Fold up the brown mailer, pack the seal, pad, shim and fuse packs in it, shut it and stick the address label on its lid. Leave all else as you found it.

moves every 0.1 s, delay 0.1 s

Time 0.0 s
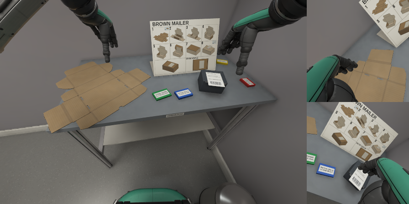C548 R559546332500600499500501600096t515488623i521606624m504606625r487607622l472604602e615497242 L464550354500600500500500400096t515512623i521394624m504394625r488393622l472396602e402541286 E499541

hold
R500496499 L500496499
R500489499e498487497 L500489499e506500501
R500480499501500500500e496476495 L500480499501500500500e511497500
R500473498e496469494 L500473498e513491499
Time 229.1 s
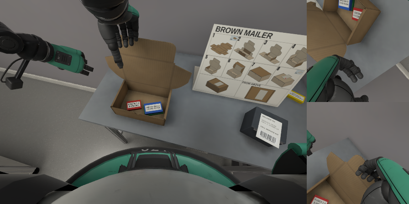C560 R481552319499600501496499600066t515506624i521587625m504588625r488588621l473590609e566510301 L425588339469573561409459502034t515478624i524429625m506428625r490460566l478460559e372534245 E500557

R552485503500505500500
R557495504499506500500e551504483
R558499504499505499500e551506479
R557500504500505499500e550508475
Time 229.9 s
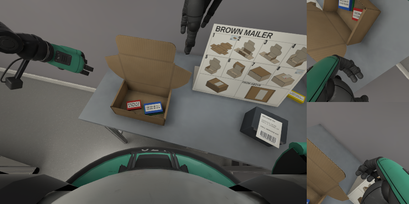C560 R525546321500600501511499599066t515506624i521587625m504588625r488588621l473590609e604513284 L425588339469573561409459502034t515478624i524429625m506428625r490460566l478460559e372534244 E500557

R557500504500505500500
R557500504500506499500e532514455
R556499503500505499500e526512454
R556499503499505499500
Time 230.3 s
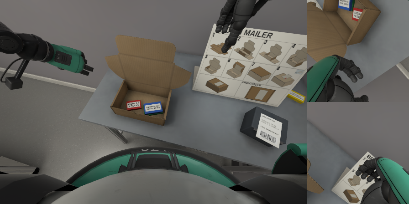C560 R549546322499600501518499598066t515506624i521587625m504588625r488588621l473590609e619520266 L425588339469573561409459502034t515478624i524429625m506428625r490460566l478460559e372534244 E500557

R557499503499505499500
R557500503500506499500
R556499504501506500500
R540499502
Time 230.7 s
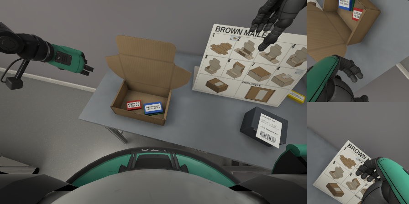C560 R572546323500600500525500597066t515506624i521587625m504588625r488588621l473590609e626526247 L425588339469573561409459502034t515478624i524429625m506428625r490460566l478460559e372534245 E500557

R518500501
R503500500
hold
hold
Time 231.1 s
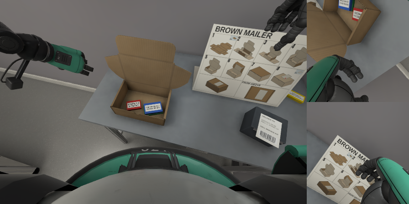C560 R580546323499600500527500596066t515506624i521587625m504588625r488588621l473590609e628528240 L425588339469573561409459502034t515478624i524429625m506428625r490460566l478460559e372534245 E500557

hold
R523499501500502500500
R546499503500505500500
R558499503500506500500
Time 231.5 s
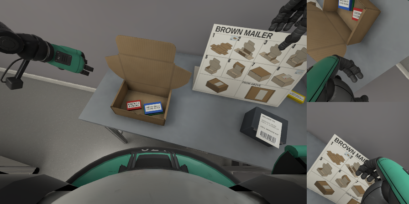C560 R586546323500600500529500596066t515506624i521587625m504588625r488588621l473590609e628529238 L425588339469573561409459502034t515478624i524429625m506428625r490460566l478460559e372534244 E500557

R558500503500505499500
R557500503500505499500
R556499503500505500500e501505487
R556499504500505500500e500506492
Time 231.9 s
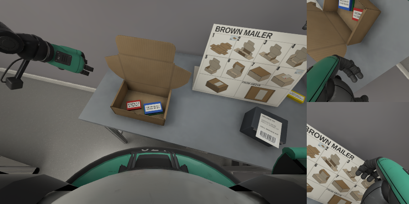C560 R610546324500600500536500593066t515506624i521587625m504588625r488588621l473590609e628531229 L425588339469573561409459502034t515478624i524429625m506428625r490460566l478460559e372534245 E500557

R557499504500505499500
R557500503500506499500
R557499503501506499500
R557499503501505500500
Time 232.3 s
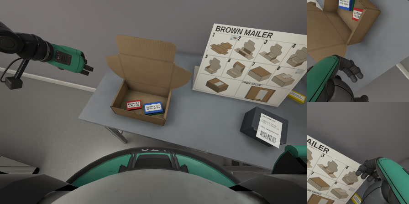C560 R633546325500600500543501590066t515506624i521587625m504588625r488588621l473590609e628532226 L425588339469573561409459502034t515478624i524429625m506428625r490460566l478460559e372534244 E500557

R556499503500505499500
R556500503500505499500
R556500504500505499500
R557501504500506499500
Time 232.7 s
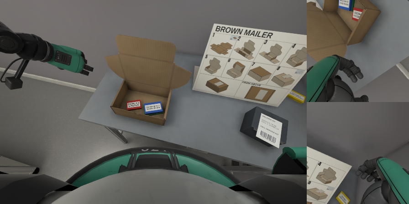C560 R657546326500600500549501587066t515506624i521587625m504588625r488588621l473590609e628531229 L425588339469573561409459502034t515478624i524429625m506428625r490460566l478460559e372534244 E500557

R555505504501506499500
R549517504501505499500
R540531504501505499500
R525544503500505499500
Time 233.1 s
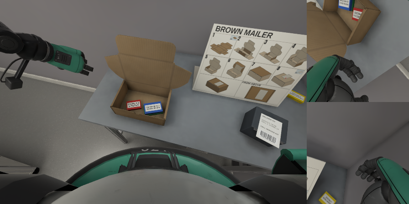C560 R679550327500600500556501583066t515506624i521587625m504588625r488588621l473590609e628530236 L425588339469573561409459502034t515478624i524429625m506428625r490460566l478460559e372534244 E500557

R511553501500505499500
R502556501500506500500
R499557501501505500500
R499557501501503500500
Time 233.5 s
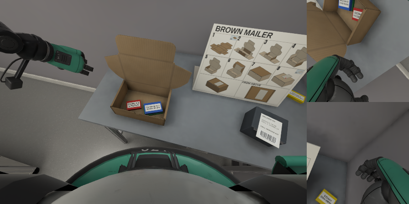C560 R683572327500600499562501579066t515506624i521587625m504588625r488588621l473590609e628531235 L425588339469573561409459502034t515478624i524429625m506428625r490460566l478460559e372534245 E500557

R499557500
R500557500500501500500
R500557500
R499557501
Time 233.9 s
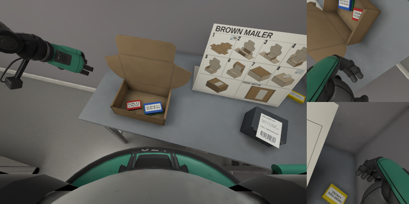C560 R684596327500600499564500577066t515506624i521587625m504588625r488588621l473590609e628533235 L425588339469573561409459502034t515478624i524429625m506428625r490460566l478460559e372534245 E500557

R499553500
R500534500
hold
R500500499
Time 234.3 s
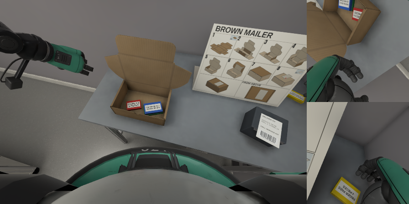C560 R683613327500600499564500577066t515506624i521587625m504588625r488588621l473590609e628536240 L425588339469573561409459502034t515478624i524429625m506428625r490460566l478460559e372534244 E500557

hold
R500501500501500500500
R504509502503500501500
R507517502505500502500
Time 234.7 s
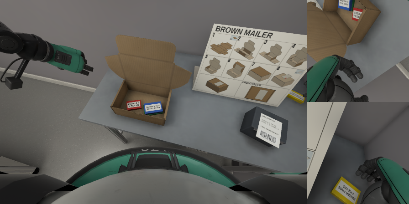C560 R684614327500600501564499577066t515506624i521587625m504588625r488588621l473590609e628536240 L425588339469573561409459502034t515478624i524429625m506428625r490460566l478460559e372534245 E500557

R508522502505500502500
R508522501505500502500
R505522500
R503521499501501500500
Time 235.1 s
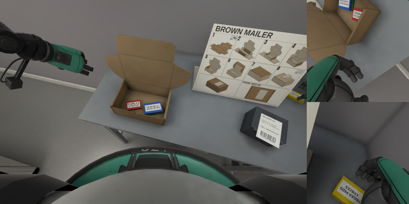C560 R687623328497600507563496577066t515506624i521587625m504588625r488588621l473590609e627539245 L425588339469573561409459502034t515478624i524429625m506428625r490460566l478460559e372534244 E500557

R501514500
hold
hold
hold
hold
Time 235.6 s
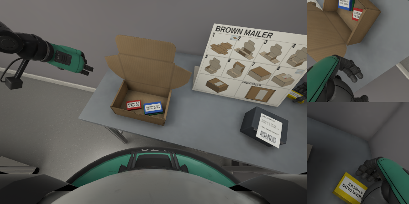C560 R687627328497600508564496577066t515506624i521587625m504588625r488588621l473590609e626542248 L425588339469573561409459502034t515478624i524429625m506428625r490460566l478460559e372534244 E500557

R500501500
R500502500
R499502500
R499502500
hold
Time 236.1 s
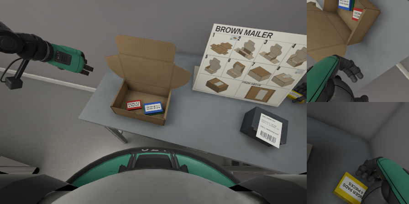C560 R687628328497600508564496577066t514507624i521587625m504588625r488588621l473590609e626542248 L425588339469573561409459502034t515478624i524429625m506428625r490460566l478460559e372534245 E500557

R500502500t501506500i500494500m500494500r500494500l500496500
Rt501512500i500488500m500489500r500488500l500490500
Rt501513500i500488500m500488500r500488500l500489500
Rt500512500i500495500m500490500r500494500l500491500
Rt500498500i499500500m500495500r500495500l500496500
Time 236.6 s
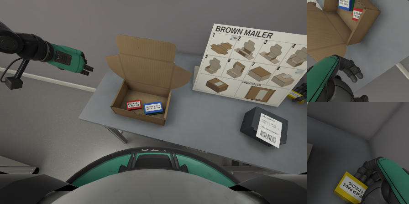C560 R687628328497600507564496577049t515513625i521577625m504578625r488578621l473580609e626542248 L425588339469573561409459502034t515478624i524429625m506428625r490460566l478460559e372534245 E500557

Rt500501500i499498500m500501500r500495500l500496500
Rt501507499i500495499m500500499
Rt501514498i500493499m500498499r500499500
Rt501516498i500493499m500497499r500499500
R500501500t501516498i500492499m500496500l500499500
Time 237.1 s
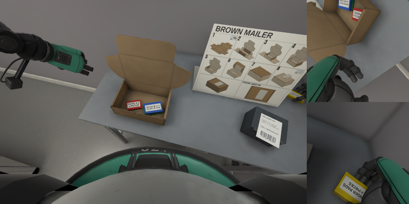C560 R687628328497600507564496577046t515514624i521576625m504575625r487573621l473573609e626542248 L425588339469573561409459502034t515478624i524429625m506428625r490460566l478460559e372534245 E500557

Rm500495500l500498500
hold
Rm500496499
R500495500
R501485500501500500500
R501473500
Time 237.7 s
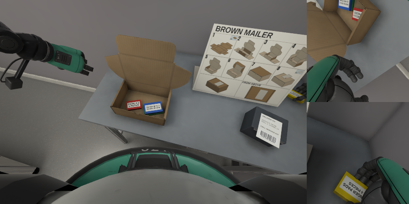C560 R687626328497600508564496577046t515514624i521575625m504574625r487573622l473571609e626542248 L425588339469573561409459502034t515478624i524429625m506428625r490460566l478460559e372534244 E500557

R500464500
R500456500
R500449499500499500500
R500444499
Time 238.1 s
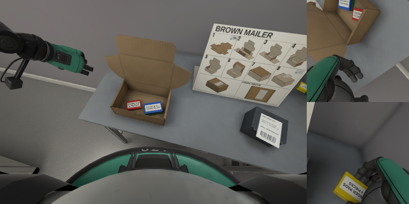C560 R687611328498600508564495577046t515514624i521575625m504574625r487573622l473571609e628537241 L425588339469573561409459502034t515478624i524429625m506428625r490460566l478460559e372534245 E500557

R500442499
R500443499
R500443500
R500443500500499500500
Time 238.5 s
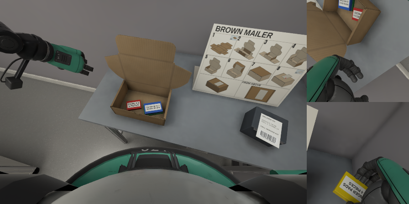C560 R687588328498600509564495577046t515514624i521575625m504574625r487573622l473571609e628532234 L425588339469573561409459502034t515478624i524429625m506428625r490460566l478460559e372534245 E500557

R500443499500498500500
R499443499499498500500
R498443499499498500500
R489447499499497500500
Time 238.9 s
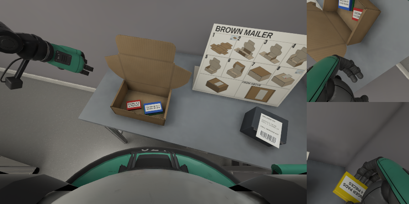C560 R687567328497600508562495578046t515514624i521575625m504574625r487573622l473571609e628530234 L425588339469573561409459502034t515478624i524429625m506428625r490460566l478460559e372534245 E500557

R476454498500497500500
R462466498500497499500
R452481497499497499500
R445493496499497500500e501501479
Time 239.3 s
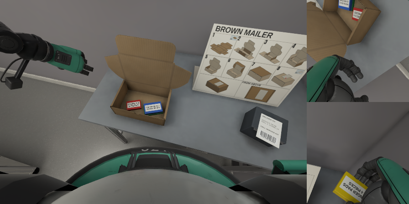C560 R676547327498600508559495581046t515514624i521575625m504574625r487573622l473571609e628529233 L425588339469573561409459502034t515478624i524429625m506428625r490460566l478460559e372534244 E500557

R442499496499497501500e499502479
R442501497e499503483
R442503497499497501500
R442502497499497501500
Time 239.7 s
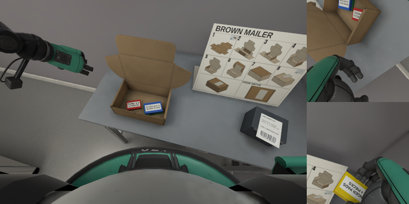C560 R653546326498600507556495582046t515514624i521575625m504574625r487573622l473571609e628529225 L425588339469573561409459502034t515478624i524429625m506428625r490460566l478460559e372534245 E500557

R442501497499497501500
R442501497499497500500
R442502497499497500500
R442502497499497501500
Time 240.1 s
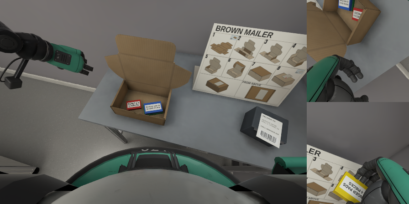C560 R629546325499600506553495585046t515514624i521575625m504574625r487573622l473571609e627529222 L425588339469573561409459502034t515478624i524429625m506428625r490460566l478460559e372534244 E500557

R442502497499497501500
R442501497499497501500
R442501497499497501500t500515498r501497499
R442501497499497501500
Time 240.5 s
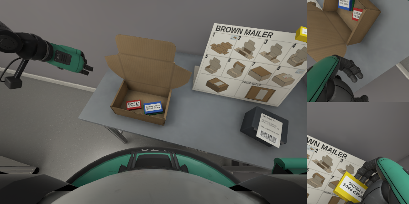C560 R606546324499600506550496586046t515514624i521575625m504574625r487573622l473571609e628529226 L425588339469573561409459502034t515478624i524429625m506428625r490460566l478460559e372534244 E500557

R443501496499497500500
R444500496499497500500
R444500497499497500500e494499543
R456500498i499492499m500496499r500499500e494497536
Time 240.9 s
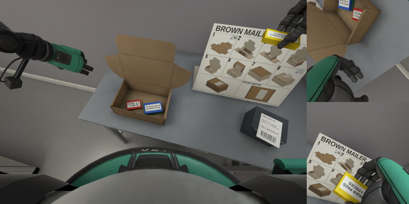C560 R582546323499600505547496588046t515514624i521575625m504574625r488573621l473571609e628529239 L425588339468573561409459502034t515478624i524429625m506428625r490460566l478460559e372534244 E500557

R477500498
R494500499500499501500
hold
hold
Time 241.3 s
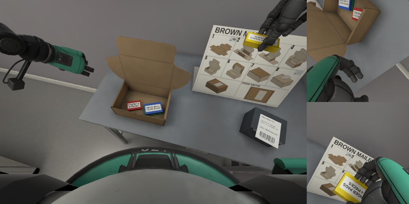C560 R573547323499600505545496589046t515514624i520575625m504574625r488573621l473571609e627529249 L425589339469573561409459502034t515478624i524429625m506428625r490460566l478460559e372535245 E500557

hold
R477500499499499500500
R454500497499498500500e487495544
R442500497499497500500e478492555
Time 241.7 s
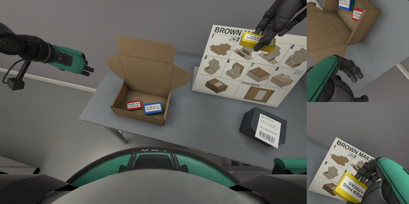C560 R567547322498600504544497590046t515514624i520575625m504574625r488573621l473571609e625529251 L425589340468573561409459502034t515478624i524429625m506428625r490460566l478460559e371535245 E500557

R442500497e474489554
R443500496499497500500e469484550 Le500501501
R443499496500497500500e466472542
R444499495500497500500e463465535
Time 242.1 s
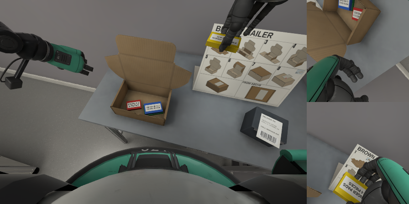C560 R544546321499600503541498591046t515514624i520575625m504574625r488573621l473571609e616524273 L425588339468573561409459502034t515478624i524429625m506428625r490460566l478460559e372534244 E500557

R443499496500497500500e460460529
R443500496499497500500e455458523
R443500496499497500500e452457517
R444500496499497500500e451459511
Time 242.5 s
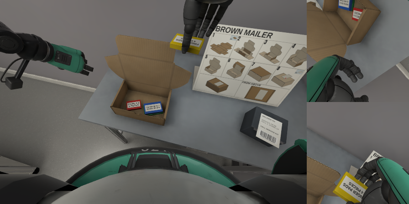C560 R520546320499600503538497593046t515514624i520575625m504574625r488573621l473571609e598508286 L425588339468573561409459502034t515478624i524429625m506428625r490460566l478460559e372534244 E500557

R444499496e448470512
R444499496500497501500e447484513
R444501496499497501500e447493513
R446509496499497501500
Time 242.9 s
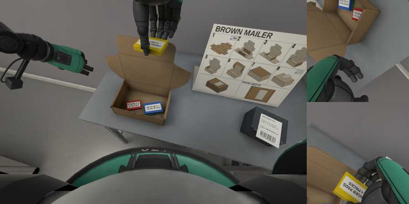C560 R497547319500600502534498594046t515514624i520575625m504574625r488573621l473571609e576495292 L425588339468573561409459502034t515478624i524429625m506428625r490460566l478460559e372534245 E500557

R451518497500497501500
R464534498500497500500
R478546499500497500500
R491554499499497501500e487520510
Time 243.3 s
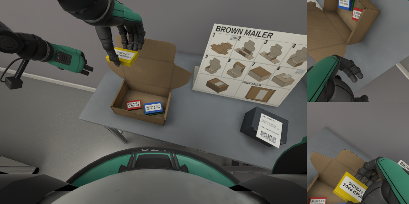C560 R479557318501600501531498595046t515514624i520575625m504574625r488573621l473571609e557497297 L425588339469573561409459502034t515478624i524429625m506428625r490460566l478460559e372534245 E500557

R499556500499497501500e495527512
R501556501500497501500
R500557500
R500556500500499500500
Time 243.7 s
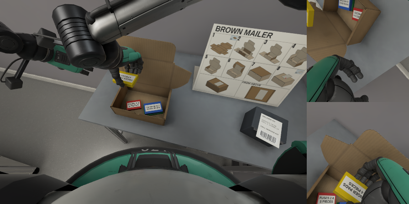C560 R478580318500600501527499596046t515514624i520575625m504574625r488573621l473571609e553507301 L425588339469573561409459502034t515478624i524429625m506428625r490460566l478460559e372534244 E500557

R500556500e488526506
R500556500e489526504
R501555500e491535505
R500554500e498550505
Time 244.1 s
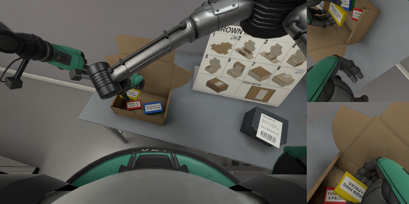C560 R478604318501600501526499596046t515514624i520575625m504574625r488573621l473571609e548519304 L425588339469573561409459502034t515478624i524429625m506428625r490460566l478460559e372535244 E500557

R500554500500500501500e502553503
R501538501e502537500
R501521501t499511499i500494499e502521499
R500508500t500504500i500498500m500499500r500499500e501511499
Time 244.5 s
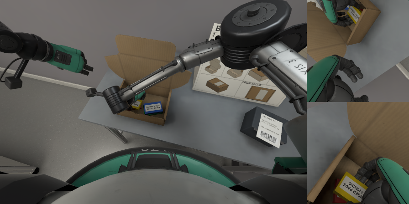C560 R478622318500600500526500597046t515514624i520575625m504574625r488573621l473571609e547537305 L425588339469573561409459502034t515478624i524429625m506428625r490460566l478460559e372534244 E500557

Rt500499500i500501500m500501500r500501500l500501500
Rt500499500i500502500m500502500r500502500l500502500
Rt500499500i500502500m500502500r500503500l500503500
Rt500498500i500502500m500503500r500503500l500503500
